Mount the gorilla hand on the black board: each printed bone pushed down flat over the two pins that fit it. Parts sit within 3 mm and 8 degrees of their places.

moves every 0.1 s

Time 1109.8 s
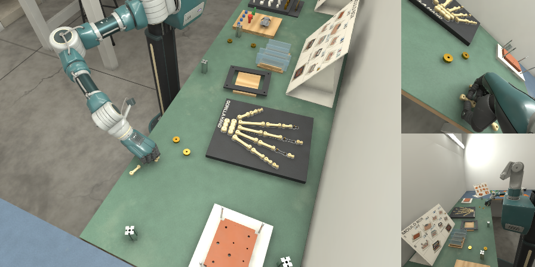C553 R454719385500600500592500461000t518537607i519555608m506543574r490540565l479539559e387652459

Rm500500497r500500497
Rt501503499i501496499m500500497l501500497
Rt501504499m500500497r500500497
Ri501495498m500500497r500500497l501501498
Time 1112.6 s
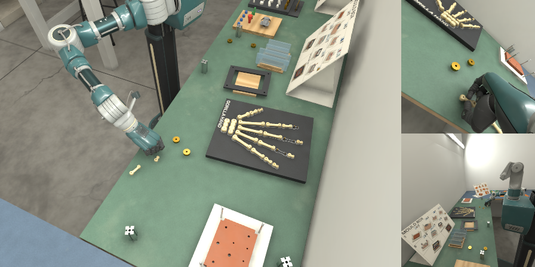C553 R457718392499600500592501461000t518537606i519554607m506545563r490542556l478541551e385651462

hold
hold
hold
Rt500502499i500497498
Rt499500500i500499500
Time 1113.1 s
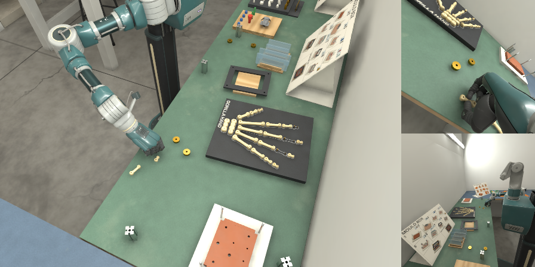C553 R457719392499600500592501461000t518536606i519554607m506545563r490542556l478541551e385651462

Rt500499500i500501500
Rt500498500i500502500
Rt501497500i500503499
Rt500497500i500504500m500500501r500500501
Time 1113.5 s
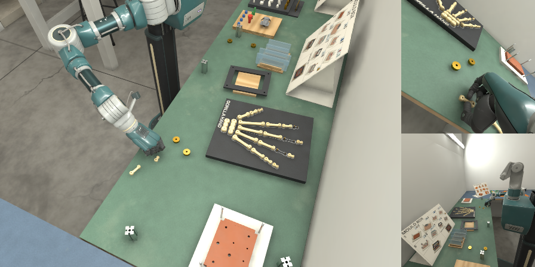C553 R457719392499600500592501461002t518534606i519557607m506545563r490542556l478541551e385652462

Rt500492501i499510500m500499505r500498503l500499504
Rt499491501i498512500m500499506r500498506l500499503
Rt499492501m500500506r500499504l501498505
Rt500496499m500500506l501499504
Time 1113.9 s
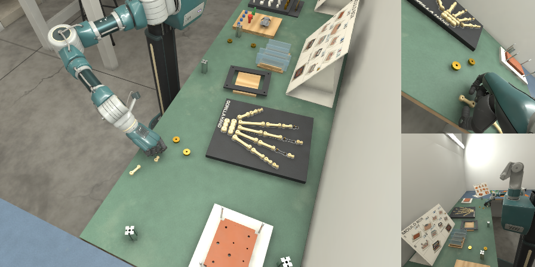C553 R457719392499600500592501461017t517524607i517569607m506544570r490540561l478539556e385652462

Rt500499499m500499505r500500502l501499504
Rl500500502
Rr500500502l500500502
Rm500500501r500500502
R500499501r500500502
R500498501r500500502
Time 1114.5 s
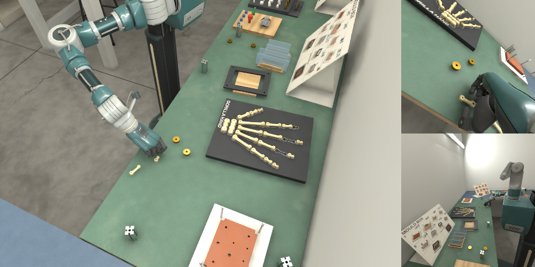C553 R457719392499600500592501461017t517524606i517570607m506543574r490540565l478539560e385652462

R500495501
R500490501
R501485502
R502481502
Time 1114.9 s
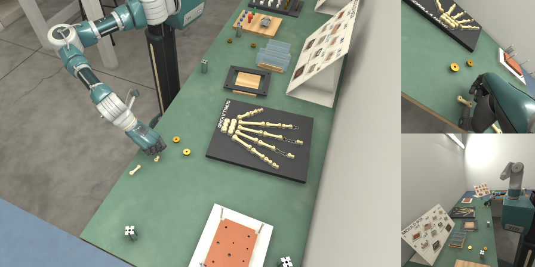C553 R457715392499600500592501461017t517524606i517570607m506543574r490540566l478539560e385651462

R502484501
R501491501
hold
hold
hold
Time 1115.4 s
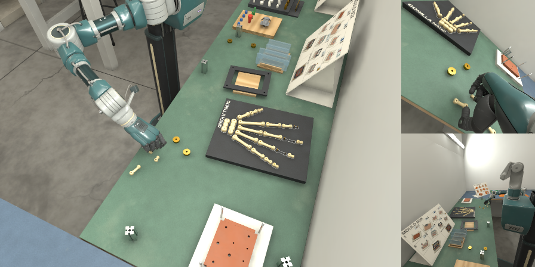C553 R458711392499600500592501461017t517524606i517570607m506543574r490540566l478539560e384651463

R499500500t500503500i500499500
R497500499t500502500i500498500m500500499r500500499l501500499
R493502498m499500500r500499500l501500500
R491503499500499500500m499500500r500500501
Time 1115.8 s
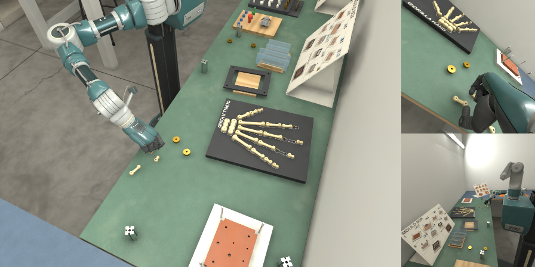C553 R456711391499600500592501461015t517526606i517568607m506543574r490540566l479539559e384651463

R493503499t500503499i500496499m500500499r500500499l500500499
R496501500t500499500i500500501m501500500r500501500l499500500
Rt500502500i500497500m501500500r500500499l500500499
Rt500501501i500500501m500500501r500500501l500500501
Rt500502500i500498499r500499500l501500500
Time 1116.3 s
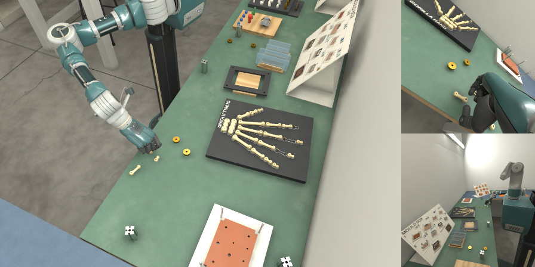C553 R454712391499600500593501462011t517528606i517566608m506543574r490540566l479539560e384651464

Rt500500501i500501500r500500501
hold
R504502502500498500500t500499500e503504496
R510506505500495500500e504504494
R512510506500494500500e504503494
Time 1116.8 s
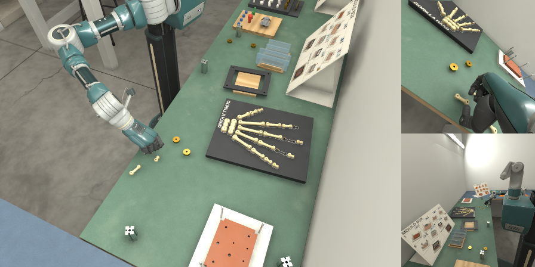C553 R456714392499600500594501466012t517528606i517567608m506543574r490540566l479539559e385652463

R507513505i500499500
R502512502
R500511501
R500508501
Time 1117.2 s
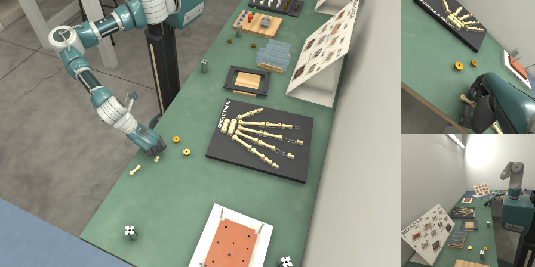C553 R457719392499600500595501468012t517528606i517566608m506543574r490540566l479539559e386652461

R501504501
R501502502
hold
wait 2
Rt501505500i501495500
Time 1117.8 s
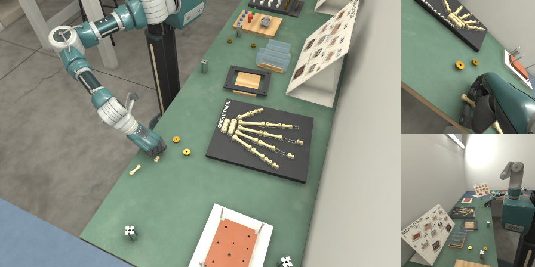C553 R457720393499600500595501468012t517528606i517566608m506543574r490540566l479539559e386652461

hold
Ri500495500
Rt500502500i500495500
Ri500495500
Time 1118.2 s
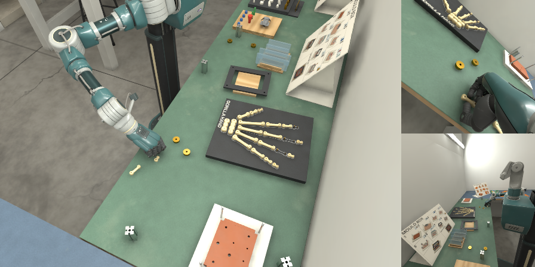C553 R457720393499600500595501468004t518533606i518560608m506543574r490540566l479539559e386652461

Rt500502500i501495500
Rt500503500i501495500
Rt500504500i501495500
Rt500500499i500499500
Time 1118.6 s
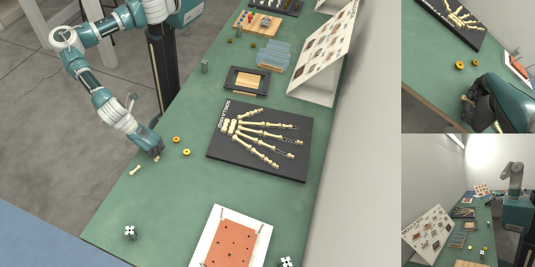C553 R457720393499600500595501468000t518535607i519555608m506543574r490540566l479539559e386652461

Rt500502498i500498498m500500499r500500499l500500499
Rt501504497i501496497m500500497r500500497l500500497
Rt501505497i501495497
Rt501506498i501494498m500500497r500500497l501500497
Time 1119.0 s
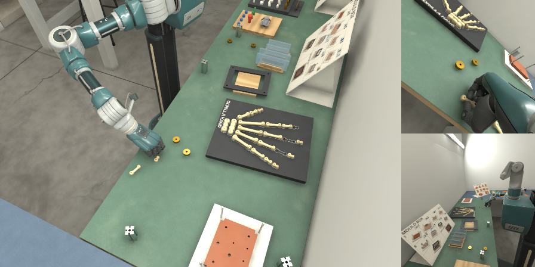C553 R457720393499600500595501468000t518535605i519554607m506543572r490540564l479539557e386652461

Rm500500497r500500497
Rm500500497r500500497l501501498
Ri500495497m500500497r500500497l500500498
R500499501m500500497r500500497l500500498
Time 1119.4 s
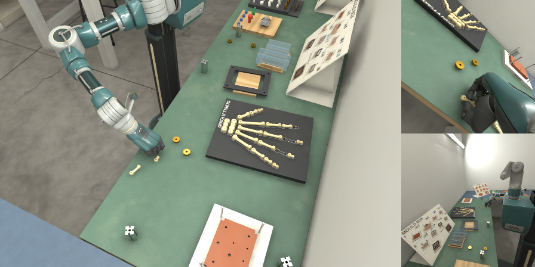C553 R457720393499600500595501468000t518535606i519553608m506543568r490540560l479540554e386652461

R500498500
R500494500m500500497r500501498l500501498
R501490501t500503499i500497499
R501486502m500501499r499502499
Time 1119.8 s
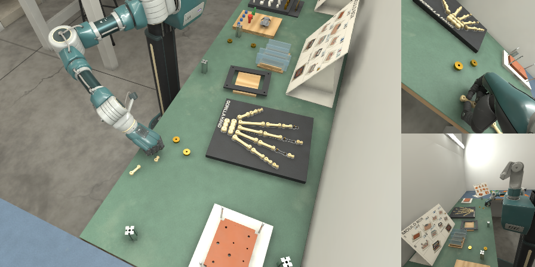C553 R457718392499600500595501468000t518536606i519553608m506543564r491540558l479540552e385652461

R500482502l500501500
R500484501i501497498m500501501l500501501
R500491501
R501497501
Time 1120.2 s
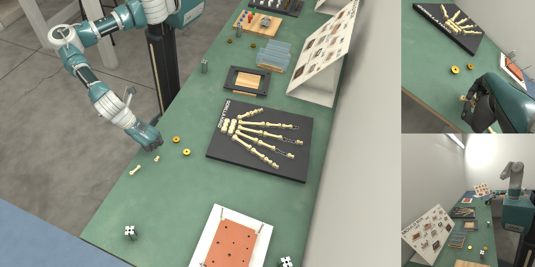C553 R457713393499600500595501468000t517535606i519553608m506544565r490542557l478541552e385652462

hold
hold
R508498500500504500500
R519497499500508500500
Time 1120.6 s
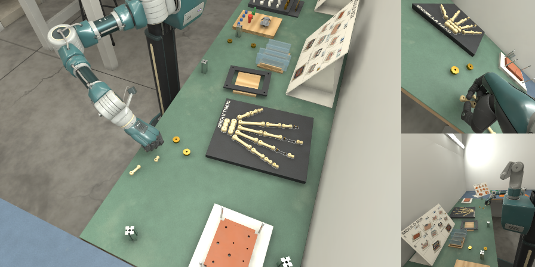C553 R458712392499600500594501466000t517535606i519553608m506545565r490542558l478541553e385651462

R535494499500515500500
R549493499500521500500e516494477
R557491499500525500500t501504499i501496498
R560490498500527499500t501505498i501495497
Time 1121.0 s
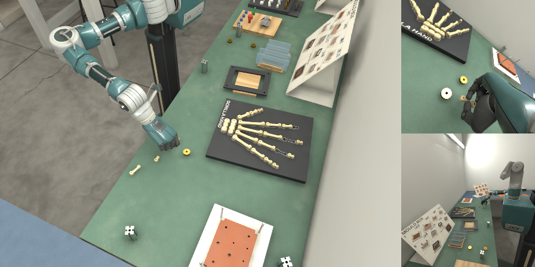C553 R475710391499600501582501443000t518536606i520553608m506545565r490542558l478541553e391649453

R562490498500529499500t501506498i501494497m500500499r500501499l500500499
R564489498500530499500t500506497i500494496m500500498
R567489498499531499500t500507497i500493496r500501499
R568491498499531499500t501507497
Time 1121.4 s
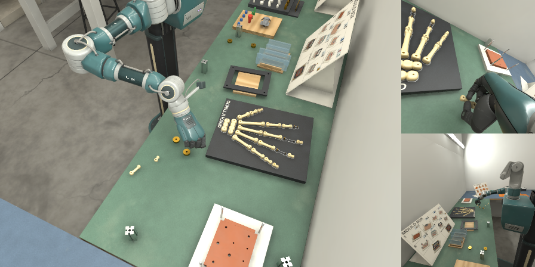C553 R501706390500600501553501415000t518536606i519553608m506545563r490543557l478541552e409645436

R568496497499531499500
R568500496499531500500
R567503497499531500500e591496476
R566504498499531499500e592497486
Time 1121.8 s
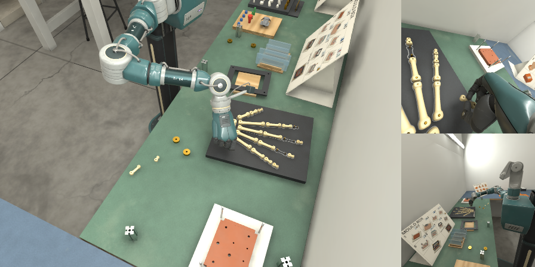C553 R528706388501600500513500401000t518536607i519553608m506545563r490543557l478541552e442643422

R566503497499531499500e594501496
R566503497499531500500e596506507
R563505498500528500500e591508516
R556506498499525499500e584510524
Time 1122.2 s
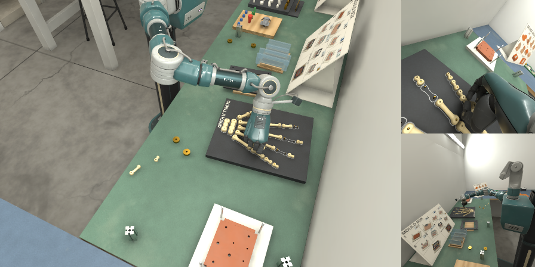C553 R555708386501600499471500404000t518536606i519553608m506545563r490543557l478541552e480644424

R545505498499520499500
R534506498499516499500
R523505499499511500500
R514504500499507500500
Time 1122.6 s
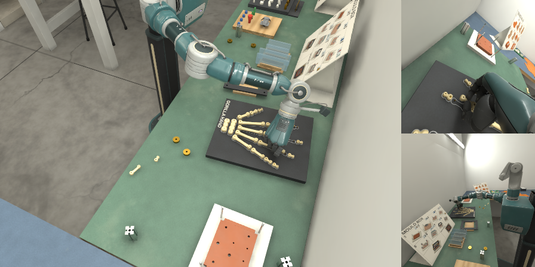C553 R570711385502600499449500414000t518536606i519553608m506545563r490543557l478541552e504649435

R507501501
hold
R500499501499500499500
hold
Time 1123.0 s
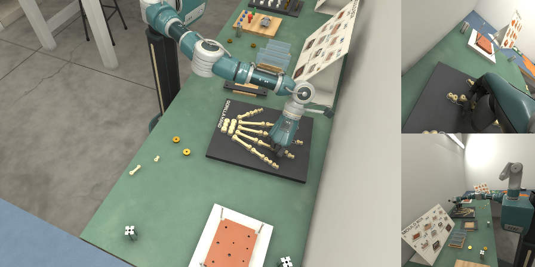C553 R572711385502600498447499415000t518536606i519553608m506545563r490543557l478541552e507649437

hold
R499498502499497500500
R499497503499494499500
R498496503499492499500
